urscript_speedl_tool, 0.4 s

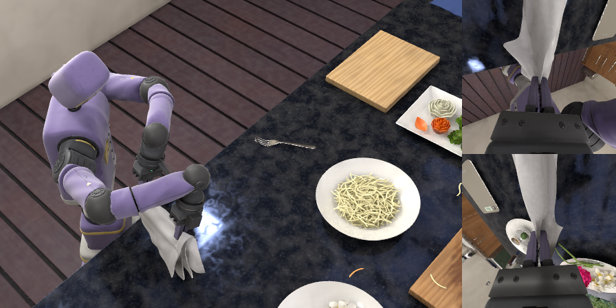R -205 1236 818, -32 91 -25, 73 41 55, 3. L -311 1235 959, -32 92 -24, -73 -40 -56, 3. Camera 1440, -5 75 65, 100 6 0

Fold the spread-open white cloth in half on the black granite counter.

speedl(in_tool([-0.002, -0.020, 0.010, 0.08, -0.04, -0.10]), a=5) # right
rq_move(247) # right
speedl(in_tool([0.001, 0.038, 0.020, -0.08, 0.05, -0.10]), a=5) # left
rq_move(255) # left
